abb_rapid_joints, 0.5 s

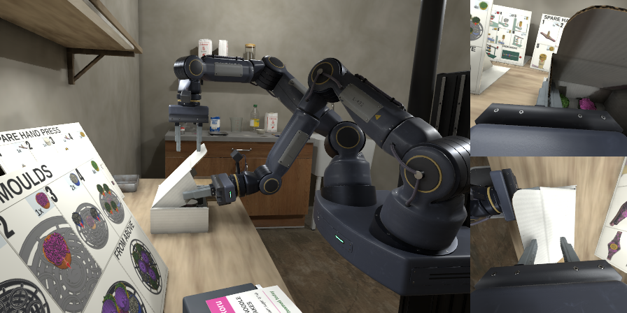R joints 15 42 46 72 -47 87 -60, 548 -180 217, 0 0 -100, 100 3 0, 47. L joints -69 78 -31 101 -113 54 173, 546 -79 104, 98 10 -16, 11 -99 7, 3. Torso joints 490. Base. Camera 515 718 346, -11 -98 -17, -99 11 3
T_ROB_R: MoveAbsJ [14.9,42.5,45.5,72.0,-46.9,87.3,-60.5], vmax, fine, tool0;
T_ROB_R: g_MoveTo 46.6;
T_ROB_L: MoveAbsJ [-68.7,77.6,-31.0,101.1,-112.6,53.8,172.6], vmax, fine, tool0;
T_ROB_L: g_MoveTo 2.7;
Set_torso [489.7];
Set_base [0.0,0.0,0.0];

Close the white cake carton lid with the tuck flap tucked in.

T_ROB_R: MoveAbsJ [16.2,41.8,45.4,75.3,-46.8,85.0,-59.5], vmax, fine, tool0;
T_ROB_L: MoveAbsJ [-68.6,77.6,-31.0,101.1,-112.7,53.6,172.6], vmax, fine, tool0;
T_ROB_L: g_MoveTo 4.7;
